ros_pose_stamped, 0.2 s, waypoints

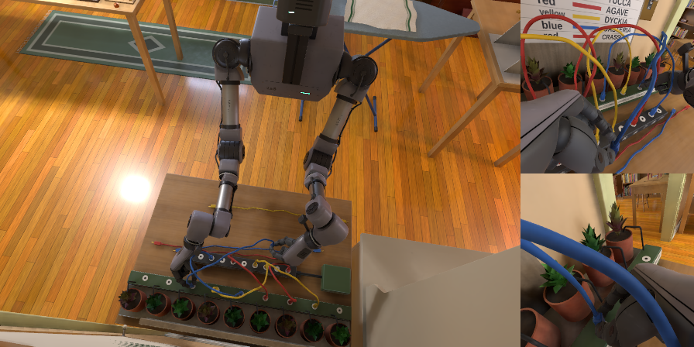R 738 -238 72, 57 40 -72, 35 -91 -23, 0, tips 15 36 124, 21 56 125, 5 45 63, -12 43 56, -28 40 50. L 592 26 147, -33 -61 -72, -94 26 21, 0, tips 10 -39 123, 21 -57 125, 5 -45 63, -12 -43 56, -28 -40 51. Base. Camera 882 -15 1158, -48 -4 -87, -15 99 3
right_pose: {position: {x: 0.7382, y: -0.2376, z: 0.0721}, orientation: {x: -0.918, y: -0.131, z: -0.333, w: 0.171}}
right_gripper: {position: 0.0000}
right_thumb: {thumb_x: 0.0153, thumb_y: 0.0361, thumb_z: 0.1239}
right_index: {index_x: 0.0212, index_y: 0.0560, index_z: 0.1250}
right_middle: {middle_x: 0.0050, middle_y: 0.0446, middle_z: 0.0629}
right_ring: {ring_x: -0.0118, ring_y: 0.0427, ring_z: 0.0557}
right_little: {little_x: -0.0278, little_y: 0.0403, little_z: 0.0504}
left_pose: {position: {x: 0.5917, y: 0.0265, z: 0.1473}, orientation: {x: 0.594, y: -0.714, z: 0.139, w: 0.344}}
left_gripper: {position: 0.0000}
left_thumb: {thumb_x: 0.0104, thumb_y: -0.0394, thumb_z: 0.1230}
left_index: {index_x: 0.0213, index_y: -0.0571, index_z: 0.1251}
left_middle: {middle_x: 0.0050, middle_y: -0.0448, middle_z: 0.0629}
left_ring: {ring_x: -0.0118, ring_y: -0.0430, ring_z: 0.0555}
left_little: {little_x: -0.0278, little_y: -0.0403, little_z: 0.0508}
base: {forward: 0.0000, left: 0.0000, turn_left: 0.000}

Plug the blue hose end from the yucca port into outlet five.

right_pose: {position: {x: 0.7363, y: -0.2351, z: 0.0631}, orientation: {x: -0.919, y: -0.130, z: -0.330, w: 0.172}}
right_gripper: {position: 0.0002}
right_thumb: {thumb_x: 0.0206, thumb_y: 0.0581, thumb_z: 0.1149}
right_index: {index_x: 0.0192, index_y: 0.0352, index_z: 0.1150}
right_ring: {ring_x: -0.0116, ring_y: 0.0427, ring_z: 0.0556}
right_little: {little_x: -0.0276, little_y: 0.0404, little_z: 0.0503}
left_pose: {position: {x: 0.5910, y: 0.0267, z: 0.1469}, orientation: {x: 0.594, y: -0.713, z: 0.138, w: 0.345}}
left_gripper: {position: 0.0005}
left_thumb: {thumb_x: 0.0188, thumb_y: -0.0596, thumb_z: 0.1149}
left_index: {index_x: 0.0194, index_y: -0.0363, index_z: 0.1152}
left_middle: {middle_x: 0.0050, middle_y: -0.0448, middle_z: 0.0628}
left_ring: {ring_x: -0.0116, ring_y: -0.0425, ring_z: 0.0559}
left_little: {little_x: -0.0276, little_y: -0.0404, little_z: 0.0508}
